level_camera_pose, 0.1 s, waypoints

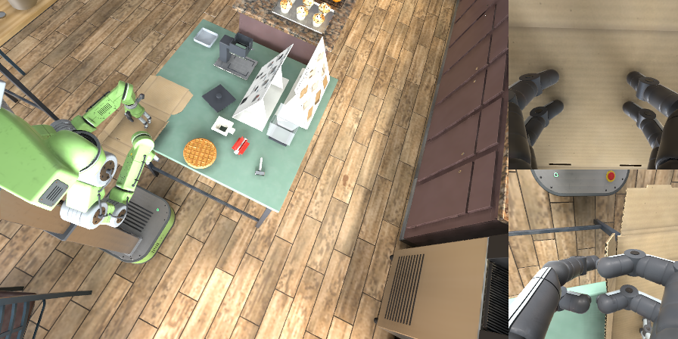R -420 1267 543, -24 97 11, -88 -26 40, 0, tips 0 0 147, 18 11 108, -18 11 108, -18 -11 108. L -484 1286 777, 0 100 0, 90 0 -43, 68, tips 18 41 147, 18 -43 147, -18 -41 146, -18 42 146. Base. Camera 2064, 10 92 37, 99 -11 0
R395817386476597511412474540000t500500500i500500500m500500500r500500500 L379822444500600500590500457068t500500500i500500500m500500500r500500500 B500500500

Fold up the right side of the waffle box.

R398817391477597510413474541000t500499500i500499500r500500502 L378824444500600500591499458065i500502501m500494501r500496500
